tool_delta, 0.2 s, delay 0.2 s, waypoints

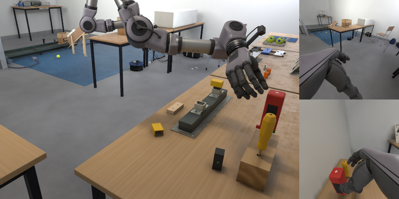R 317 247 612, 50 70 -51, -63 -10 -77, 62, tips 15 9 124, 24 85 125, 5 86 125, -14 86 122, -35 82 111. L 41 372 1595, 57 79 23, 41 -4 -91, 96, tips 15 12 123, 26 -105 124, 5 -106 125, -16 -106 122, -40 -102 103. Base. Camera 475, 1 43 90, 100 -2 0

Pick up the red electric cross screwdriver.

R508497520500499500501t500500500i500500500m500500500r500500500l499504499 L500500500 B500500500
